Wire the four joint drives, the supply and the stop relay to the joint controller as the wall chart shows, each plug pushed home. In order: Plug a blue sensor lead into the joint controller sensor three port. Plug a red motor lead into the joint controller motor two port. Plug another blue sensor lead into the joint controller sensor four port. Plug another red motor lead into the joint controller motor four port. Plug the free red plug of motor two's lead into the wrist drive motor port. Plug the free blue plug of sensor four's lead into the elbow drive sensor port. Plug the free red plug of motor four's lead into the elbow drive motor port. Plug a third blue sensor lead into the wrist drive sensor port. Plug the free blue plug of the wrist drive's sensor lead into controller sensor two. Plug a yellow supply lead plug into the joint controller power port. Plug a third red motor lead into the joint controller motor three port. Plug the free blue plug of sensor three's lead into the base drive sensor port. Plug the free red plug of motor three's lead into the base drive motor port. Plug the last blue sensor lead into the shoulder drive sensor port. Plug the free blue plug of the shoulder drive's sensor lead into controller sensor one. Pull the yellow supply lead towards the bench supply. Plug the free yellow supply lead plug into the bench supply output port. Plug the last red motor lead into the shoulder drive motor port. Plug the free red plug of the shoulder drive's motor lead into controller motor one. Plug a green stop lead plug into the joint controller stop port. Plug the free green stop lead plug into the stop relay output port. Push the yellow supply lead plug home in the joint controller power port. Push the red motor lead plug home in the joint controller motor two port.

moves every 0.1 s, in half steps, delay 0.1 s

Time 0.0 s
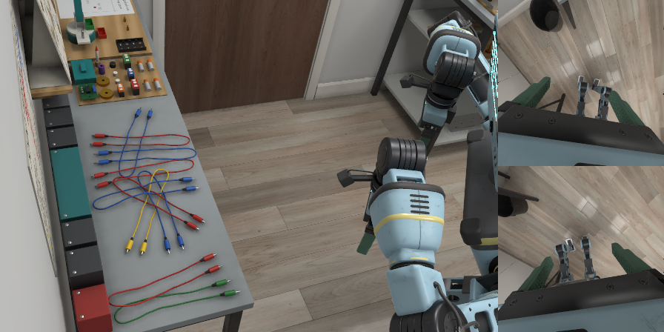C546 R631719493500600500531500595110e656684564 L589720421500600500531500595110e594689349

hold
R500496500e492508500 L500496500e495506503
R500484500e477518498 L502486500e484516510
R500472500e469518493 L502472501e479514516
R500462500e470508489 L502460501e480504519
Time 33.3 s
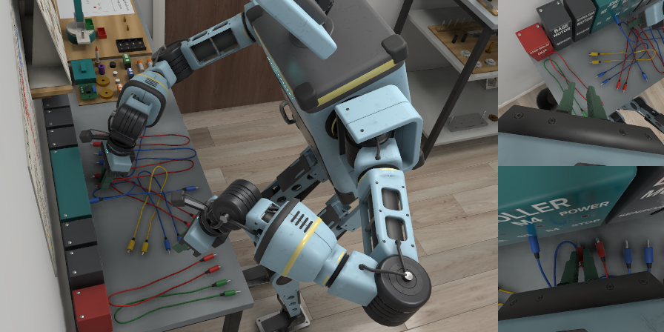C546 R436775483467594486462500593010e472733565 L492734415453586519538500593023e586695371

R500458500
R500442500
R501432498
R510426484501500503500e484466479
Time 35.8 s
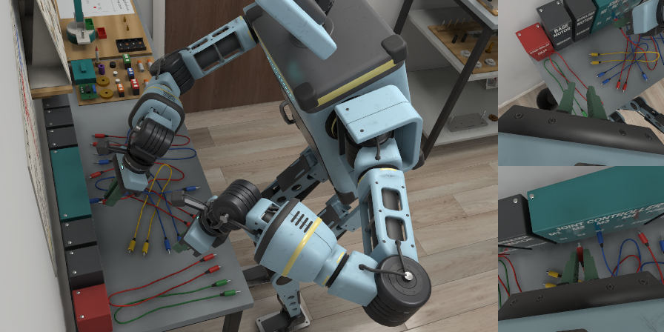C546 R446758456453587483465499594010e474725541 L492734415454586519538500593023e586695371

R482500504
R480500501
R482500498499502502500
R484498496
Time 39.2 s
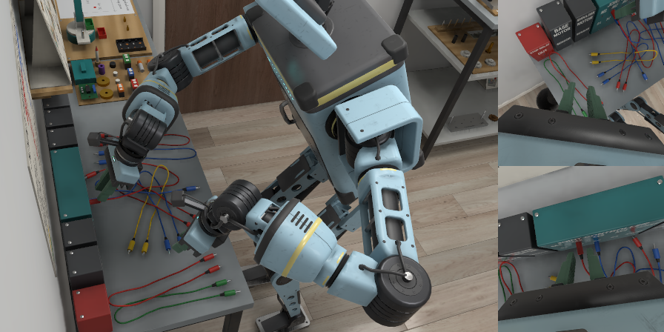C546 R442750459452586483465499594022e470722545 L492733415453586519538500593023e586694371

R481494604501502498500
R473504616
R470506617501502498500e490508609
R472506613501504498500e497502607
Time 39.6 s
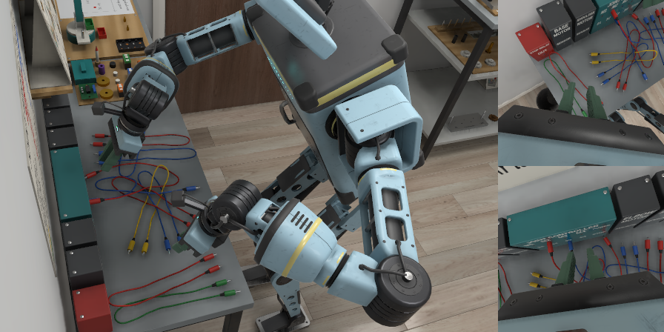C546 R438748482452586483466500594022e467725568 L492734415453586519538500593023e586694371

R472506613e503502608
R474516607e511504604
R476530596502502501500e519504594
R485548565
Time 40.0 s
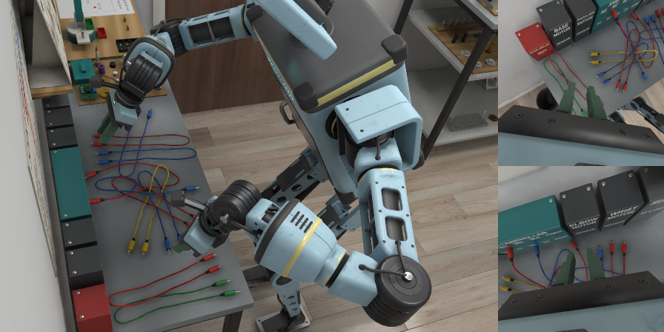C546 R432751506453587484468500595022e469726590 L492734415454586519538500593023e586695371

R492564533
R498562512
R499546504
R500524500
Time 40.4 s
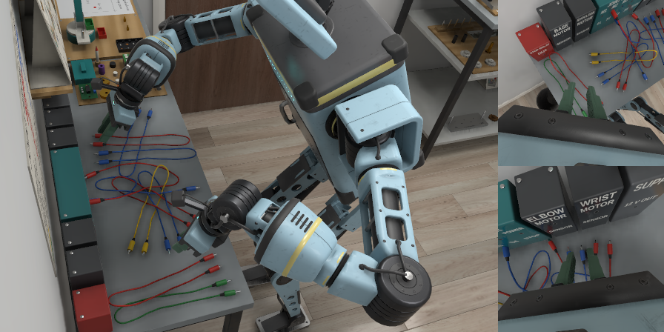C546 R431763512452587485469500595022e473730596 L492734415454586519538500593023e586694371

hold
hold
hold
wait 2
R501516496500504500500
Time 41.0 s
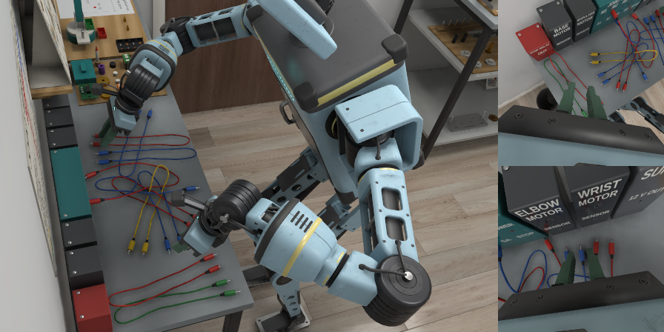C546 R431765512452587485469499595022e473730595 L492734415453586519538500593023e586694371

R502532494498508499500
R501540496498508499500
R501538498
R500532500
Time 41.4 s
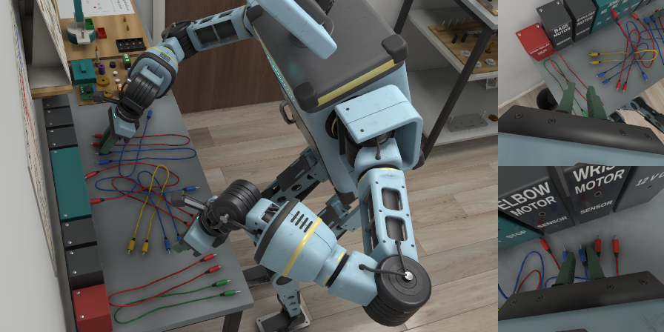C546 R431773511452587486473500596022e475734594 L492734415454586519538500593023e586694371

R500522500
R500510500
hold
hold
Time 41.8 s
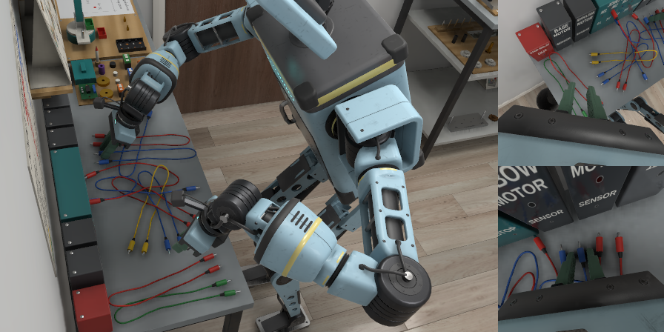C546 R431776511452587486473500596022e476735594 L492734415453586519538500593023e586694371

R500500500500500500477
hold
hold
hold
hold
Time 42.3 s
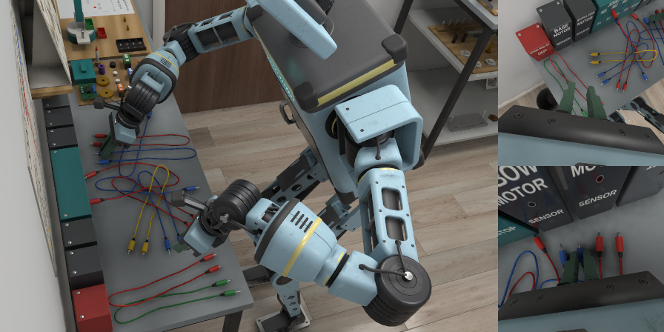C546 R431776511452587486473500596010e476735594 L492734415453586519538500593023e586694371

hold
R500480500
R500458500e485480499
R500440500e481472499
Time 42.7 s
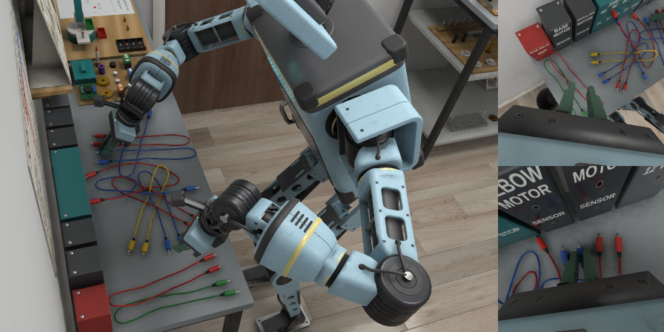C546 R431771511452586486473500596010e475733594 L492734415454586519538500593023e586695371

R501430498
R501424492
R506426477500498500500
R515442442502496501500
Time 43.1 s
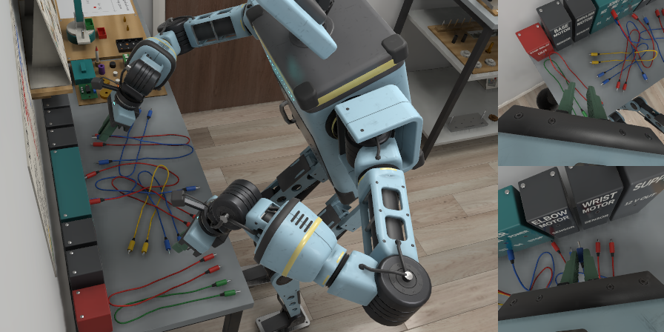C546 R432755509452586486472501596010e470728591 L492734415453586519538500593023e586694371

R525464407501494503500
R531480386501494503500e485492395
R534496385499492502500e493494397
R526522401499492504500e505506417
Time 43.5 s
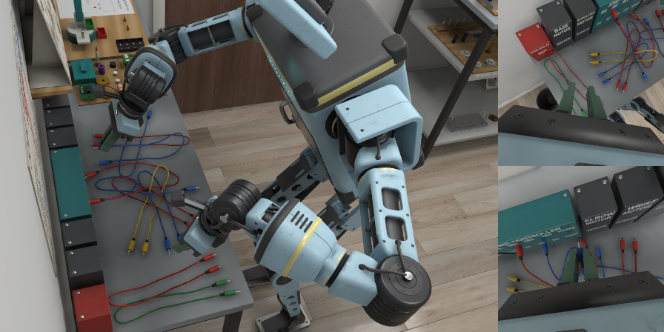C546 R438750486451586484468499595010e467726569 L492734415454586519538500593023e586695371

R517550425e515518442
R505564457497498501500e517524472
R497570484e516528497
R494564498500498500500e514524507
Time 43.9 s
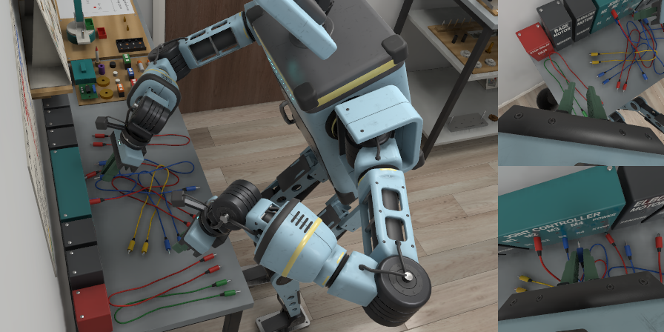C546 R440763475451585483466499594010e471731561 L492734415454586519538500593023e586695371

R496550501
R497528501
R500508500
hold
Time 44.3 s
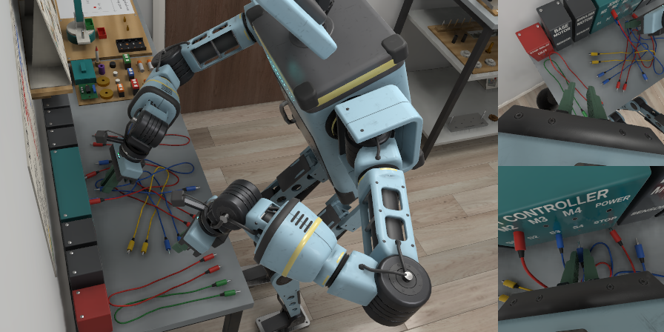C546 R439770475451585482465499594010e472733562 L492734415453586519538500593023e586694371

hold
hold
hold
hold
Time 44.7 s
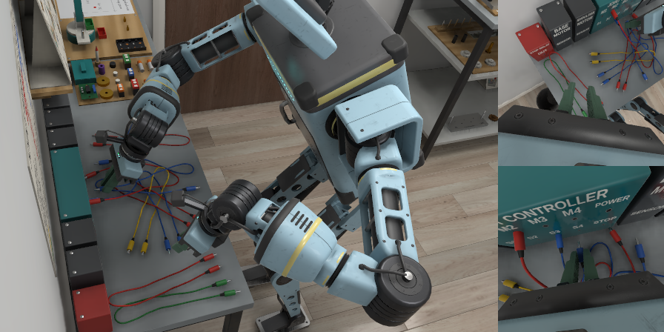C546 R439770475451585482465499594010e472733562 L492734415453586519538500593023e586694371

hold
hold
hold
hold
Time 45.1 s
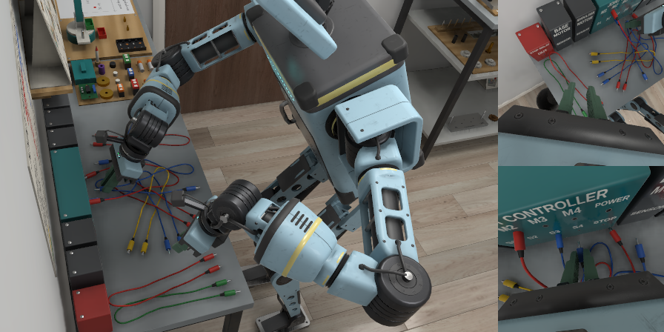C546 R439770475451585482465499594010e472733562 L492734415454586519538500593023e586694371

hold
hold
hold
R491500501
R484498503
